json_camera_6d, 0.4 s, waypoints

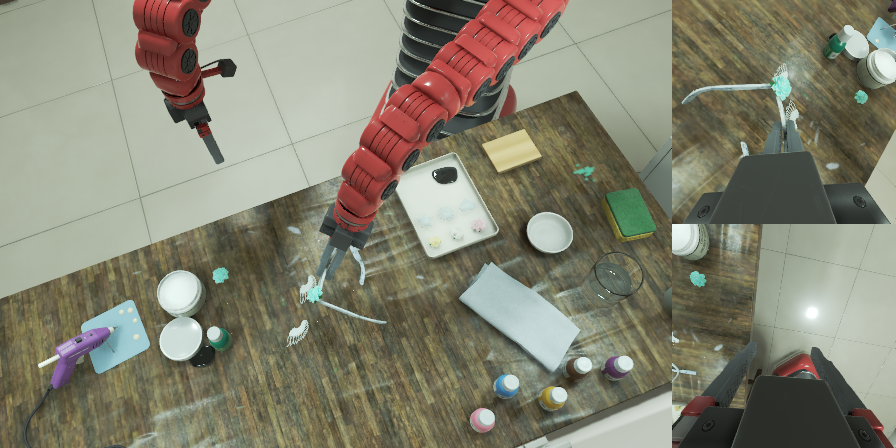R -241 -161 1067, 8 43 90, -43 -80 42, 80. L -19 87 1023, -32 70 64, -92 -40 -2, 7. Camera 1021, -7 -43 -90
{"right": {"position": [-0.241, -0.161, 1.067], "rotation": [-0.901, 0.419, -0.118, -0.427, -0.802, 0.418], "gripper": 0.080}, "left": {"position": [-0.019, 0.087, 1.023], "rotation": [-0.246, 0.591, -0.768, -0.916, -0.401, -0.015], "gripper": 0.007}}

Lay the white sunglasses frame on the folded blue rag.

{"right": {"position": [-0.241, -0.161, 1.066], "rotation": [-0.901, 0.418, -0.118, -0.427, -0.802, 0.417], "gripper": 0.080}, "left": {"position": [0.151, 0.094, 0.991], "rotation": [-0.134, 0.614, -0.778, -0.953, -0.296, -0.069], "gripper": 0.004}}
